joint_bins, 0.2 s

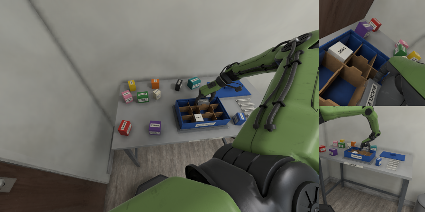R joints -56 116 74 54 55, 418 -469 76, 2 -1 -100, 33 95 0, 47, tips 15 5 124, 15 89 125, 6 44 67, -10 41 59. Torso joints 686. Base. Head -25 52. Camera 118 -32 614, 56 -26 -79, -42 -91 0

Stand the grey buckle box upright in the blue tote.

128 128 128 128 128 85 128 128 128 128 128 128 128 128 128 128 128 128 127 128 128 128 128 128
